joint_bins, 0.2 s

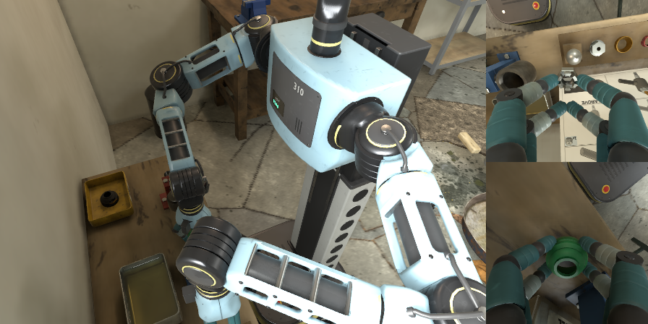R joints 73 10 -100 91 -107 78 126, 389 38 24, -1 0 -100, -75 66 0, 25, tips 20 -20 129, 19 21 130, -19 25 131, -19 -25 131. L joints 71 72 -66 117 -92 98 124, 417 304 194, 0 0 -100, 16 99 0, 19, tips 19 18 131, 19 -17 131, -19 -7 127, -19 7 128. Torso joints 731. Base. Camera 457 494 778, -28 -63 -72, -91 41 0

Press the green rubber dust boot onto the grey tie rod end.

132 129 132 133 132 133 130 23 128 128 128 128 129 129 128 129 129 128 127 128 128 128 128 128 128 128 128 8 128 128 128 128 128 128 128 128 128 128 128 128 128 128 128 128
